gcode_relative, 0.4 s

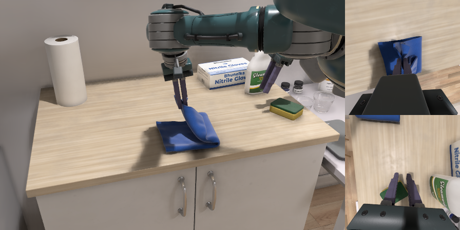R 446 -14 92, 4 31 -95, 99 -13 0, 22. L 392 290 103, 7 -16 -98, -11 -98 15, 5. Camera -449 547 578, 83 -22 -50, -26 -96 -1

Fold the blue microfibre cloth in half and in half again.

T2 G91 G1 X9.3 Y33.2 Z-43.0 A-3.6 B0.1 C0.1 S0.0
